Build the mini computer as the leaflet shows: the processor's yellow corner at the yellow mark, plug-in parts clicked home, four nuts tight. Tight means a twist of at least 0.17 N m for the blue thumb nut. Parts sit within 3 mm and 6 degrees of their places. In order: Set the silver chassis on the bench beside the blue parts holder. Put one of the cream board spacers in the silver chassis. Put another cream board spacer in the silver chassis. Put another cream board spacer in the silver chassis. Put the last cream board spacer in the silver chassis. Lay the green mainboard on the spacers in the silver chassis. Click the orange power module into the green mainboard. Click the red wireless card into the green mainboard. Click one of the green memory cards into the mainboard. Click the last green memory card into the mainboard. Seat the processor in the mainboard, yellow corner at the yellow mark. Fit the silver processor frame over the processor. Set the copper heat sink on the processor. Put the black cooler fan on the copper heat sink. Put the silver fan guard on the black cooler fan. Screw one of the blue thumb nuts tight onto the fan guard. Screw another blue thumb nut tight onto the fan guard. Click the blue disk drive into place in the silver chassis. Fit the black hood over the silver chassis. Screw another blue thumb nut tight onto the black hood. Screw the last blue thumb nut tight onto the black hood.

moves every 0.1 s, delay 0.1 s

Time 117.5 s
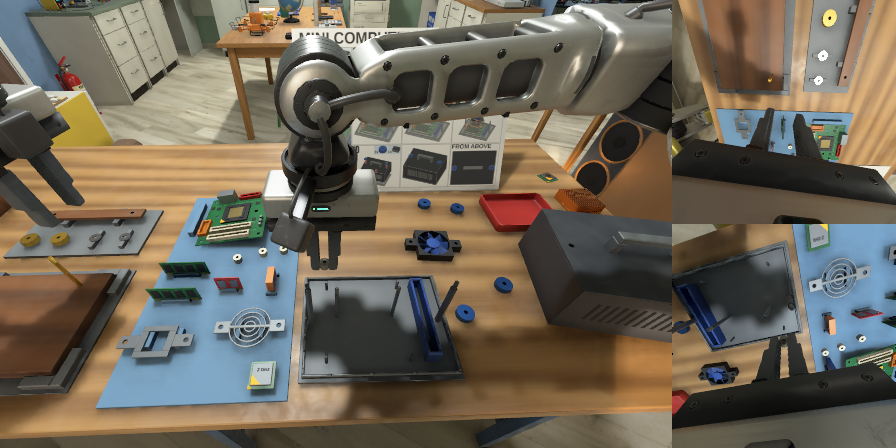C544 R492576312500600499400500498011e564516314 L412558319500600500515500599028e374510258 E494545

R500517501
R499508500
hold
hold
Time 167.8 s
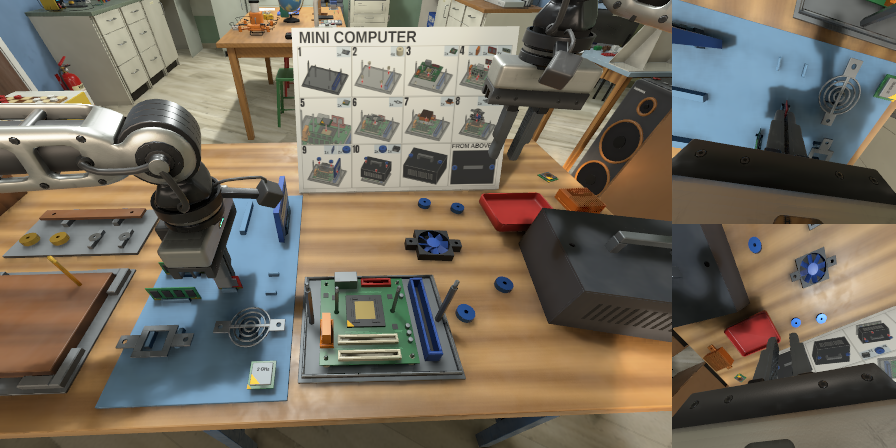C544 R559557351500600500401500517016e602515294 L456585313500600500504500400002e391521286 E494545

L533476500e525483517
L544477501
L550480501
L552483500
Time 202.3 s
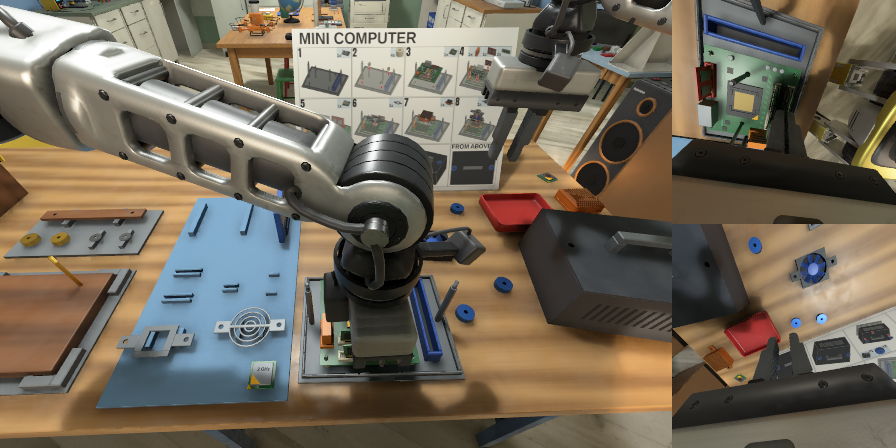C544 R559558351500600500401500517016e602516294 L505583288503600494505494400002e434512303 E494545

L499502500
hold
hold
L499499500
L499497500
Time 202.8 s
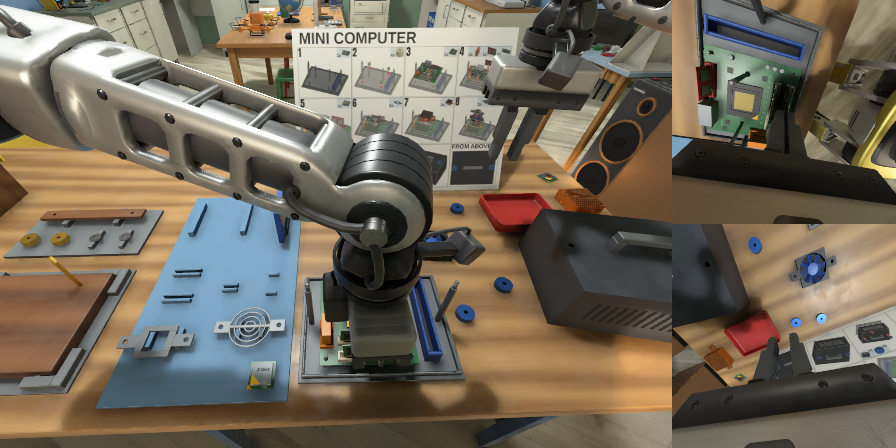C544 R559557351500600500401500517016e602515294 L505583288503600494504494400002e434512303 E494545

hold
L500499500
hold
hold
hold
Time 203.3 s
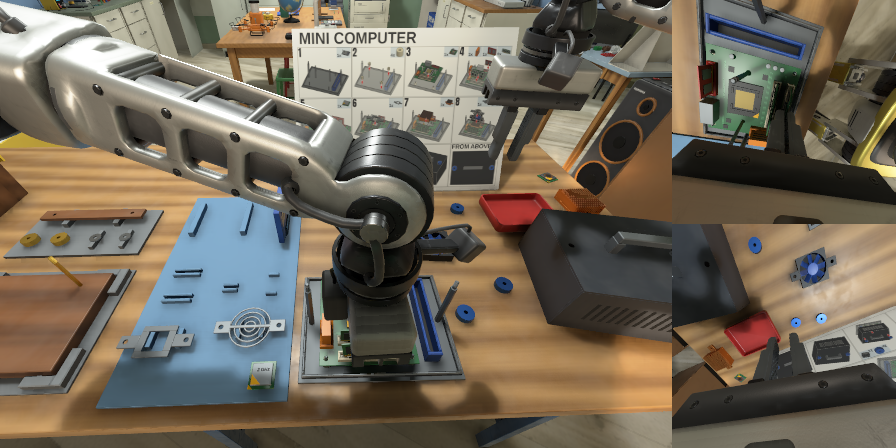C544 R559558351500600500401500517016e602515294 L505582288503600494505494400002e434511303 E494545

L499501500501500500500
L498501500502500501500
L497501499
L498501499502500502500
L499501499501500503500
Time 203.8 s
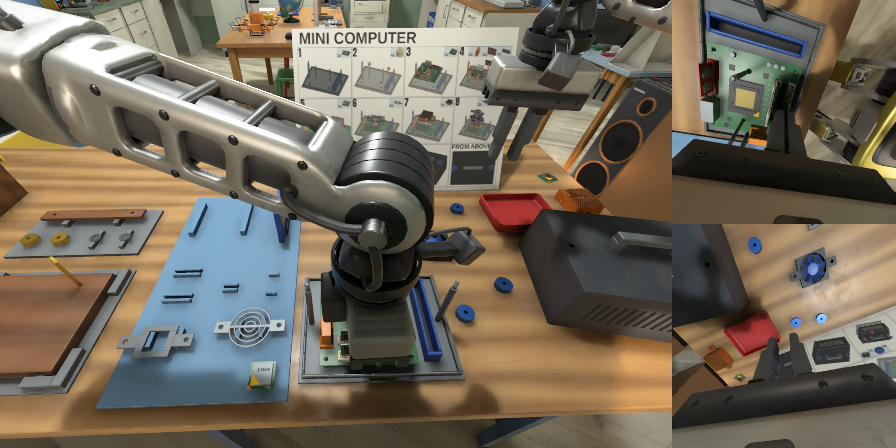C544 R559558351500600500401500517016e602516294 L504582288502600496505496400002e434511303 E494545

L500501499500500505500
L500502499500500506500
L501502500500500505500
L501502500
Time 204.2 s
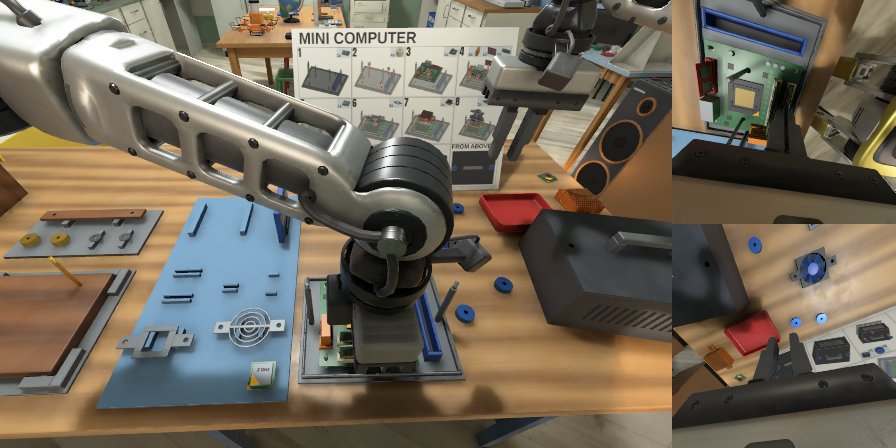C544 R559558351500600500401500517016e602516294 L504583287496600497505497400002e438510303 E494545

L501502500500499501500
hold
L500501500
hold
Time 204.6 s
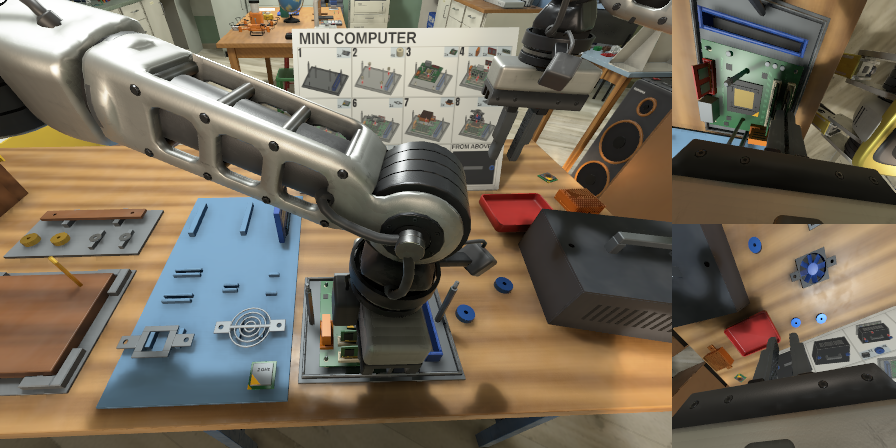C544 R559558351500600500401500517016e602516294 L504583287493600497505498400002e440510303 E494545

hold
L500504500
L500507500
L500507500
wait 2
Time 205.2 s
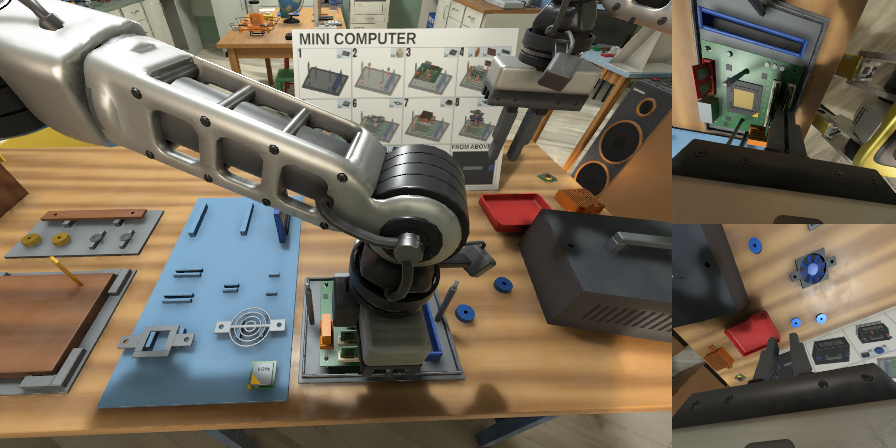C544 R559558351500600500401500517016e602516294 L505584288494600498505498400002e440510303 E494545

L500506500
L500502500
L500498500
L500497500
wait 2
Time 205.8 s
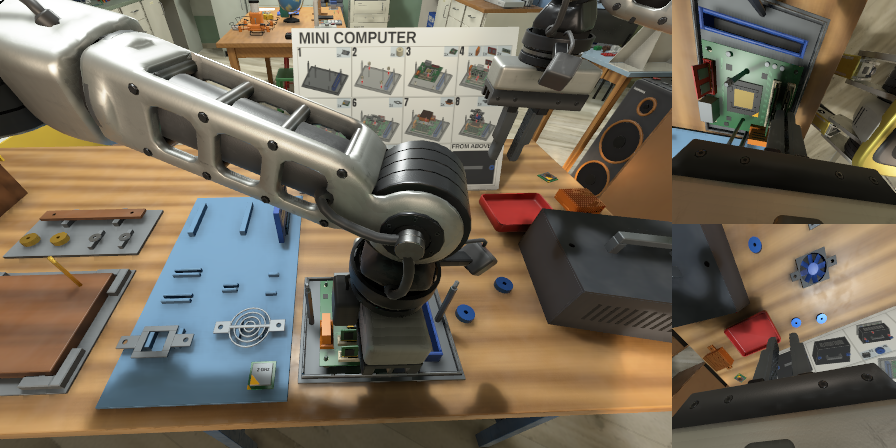C544 R559558351500600500401500517016e602515294 L505583287493600497505498400002e440510302 E494545

hold
hold
L500502499
L500504499500500500514
L500503500500500500507
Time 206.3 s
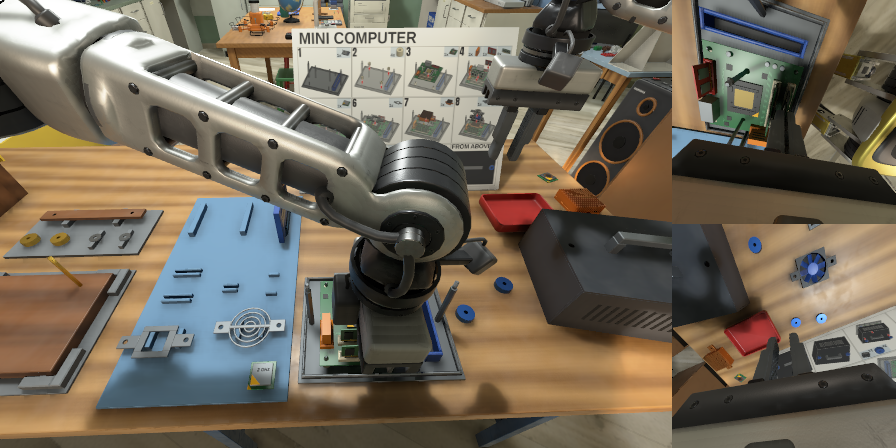C544 R559558351500600500401500517016e602515294 L505583287493600497505498400002e440510303 E494545

L499500501
L499491501
L498481500
L491476500
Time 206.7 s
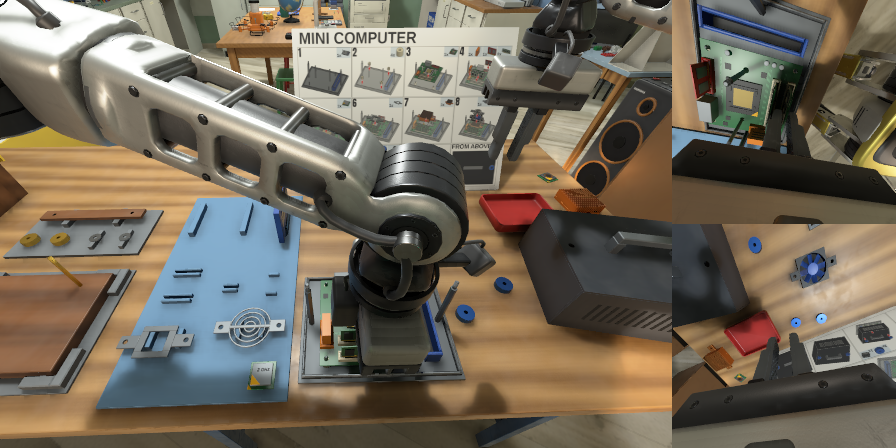C544 R559558351500600500401500517016e602515294 L504582287493600497505498400009e439509302 E494545

L480478498500500499519
L467490495500500498500
L457502493501500497500
L454510492501500497500
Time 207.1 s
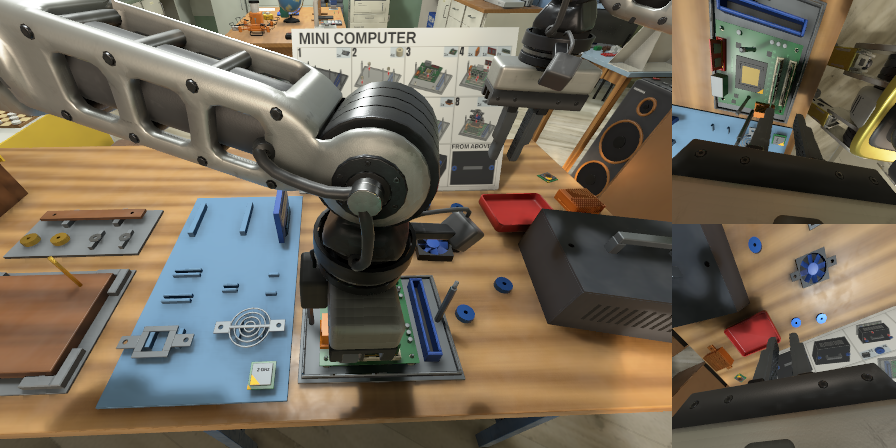C544 R559558351500600500401500517016e602516294 L496574286495600498505498400028e429505300 E494545

L456512492501501498500e453505486
L465514494501501499500e462505487
L474516496501500499500
L485516498
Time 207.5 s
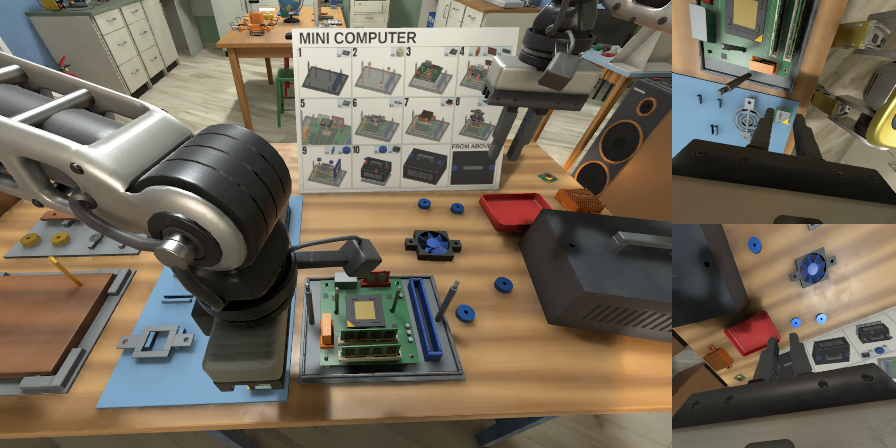C544 R559557351500600500401500517016e602516294 L478579283499600500504500400028e410508295 E494545

L493513499
L498507500
hold
hold
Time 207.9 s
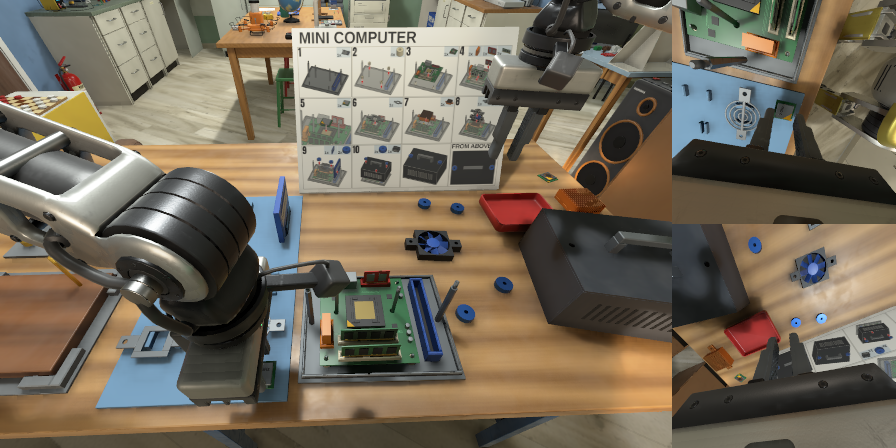C544 R559557351500600500401500517016e602515294 L474584283500600500504500400028e405511294 E494545

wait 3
L500503500
L500506500500501500500
L500508499
L500509499
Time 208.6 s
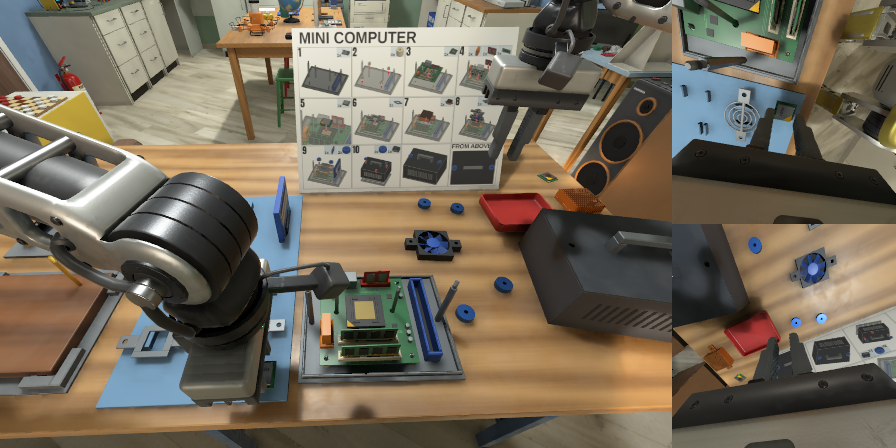C544 R559557351500600500401500517016e602515294 L474585283499600500504500400028e406512294 E494545

L500507499
L500505500
hold
hold
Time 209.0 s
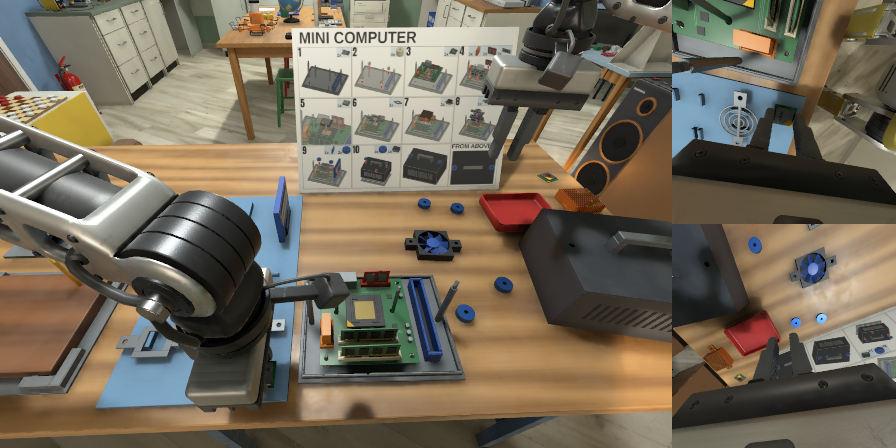C544 R559557351500600500401500517016e602515294 L474588283500600500504500400028e406513295 E494545

L500500500500500500472
hold
hold
hold
